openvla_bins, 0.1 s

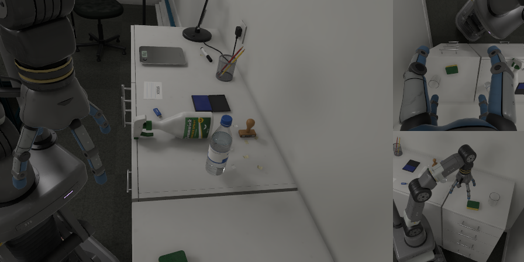R -193 30 438, -12 74 66, 58 -49 65, 126, tips 0 -73 123, 72 0 123, 0 72 123, -72 0 123. Camera 723, 12 -74 -66

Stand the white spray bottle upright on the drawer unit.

130 126 136 129 129 127 255 128 128 128 128 128 128 128 128 128 128 128 128
